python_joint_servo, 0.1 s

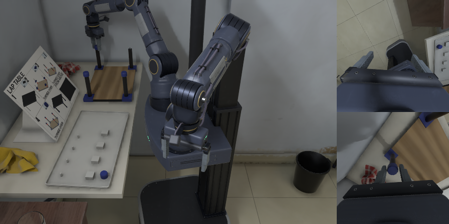R joints 61 30 18 62 -23 75 100, 364 -648 152, 0 0 -100, -60 80 0, 37. L joints 34 -29 -17 113 -21 80 2, 124 448 268, 0 0 -100, 78 -62 0, 110. Torso joints 505. Base. Camera 303 1082 918, -16 -79 -59, -98 20 0
right.servo_j([1.063, 0.531, 0.311, 1.082, -0.408, 1.304, 1.740])
right.gripper.move(0.037)
left.servo_j([0.602, -0.513, -0.296, 1.967, -0.365, 1.397, 0.031])
left.gripper.move(0.110)
torso.move(0.505)
base.move(0.000, 0.000, 0.000)

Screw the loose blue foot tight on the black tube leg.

right.servo_j([1.129, 0.545, 0.430, 1.080, -0.479, 1.323, 1.226])
